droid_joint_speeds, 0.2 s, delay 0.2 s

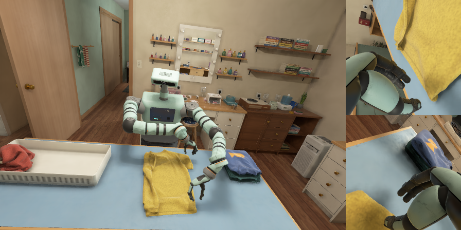R joints 101 19 -73 91 104 -62 15, 406 189 882, 0 0 -100, -7 100 0, 36, tips 13 15 105, 18 64 105, 3 63 105. L joints 84 43 -52 51 119 -69 -59, 730 169 871, 42 3 -91, -7 100 0, 28, tips 13 -19 105, 18 -59 105, 4 -60 106. Torso joints 158. Base. Camera 1228 -58 1514, -91 12 -41, 8 99 11

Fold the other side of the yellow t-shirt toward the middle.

[-0.15, -0.07, -0.09, -0.04, -0.20, 0.10, -0.04, 0.55, 0.000, 0.000, 0.000, 0.000, 0.000, 0.000, 0.000, 0.000, 0.000, -0.11, -0.08, 0.02, -0.06, -0.07, 0.11, -0.13, 0.65, 0.000, 0.000, 0.000, 0.000, 0.000, 0.000, 0.000, 0.000, 0.000, 0.000, 0.000, 0.000, 0.00]
